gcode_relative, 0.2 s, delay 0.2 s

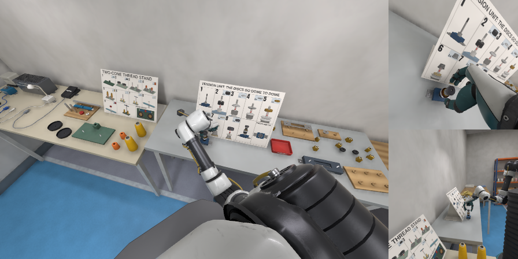R 432 -349 89, 1 0 -100, 43 -90 0, 43, tips 15 18 124, 24 76 126, 6 76 125, -10 40 66, -21 39 60. Base. Head -32 50. Camera 57 -44 688, 54 -34 -77, -53 -85 0

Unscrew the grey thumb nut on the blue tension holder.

G91 G1 X0.8 Y0.9 Z-0.6 A0.1 B-0.4 C-11.7 S42.8
